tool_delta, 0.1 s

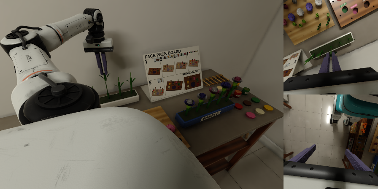R 305 231 -149, 0 100 0, -36 0 93, 128. L -201 369 645, 0 100 0, -100 0 -9, 10. Base. Head 69 39. Camera 604, 0 63 78, 100 0 0

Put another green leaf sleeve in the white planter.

R500500500 L499498502500500500490
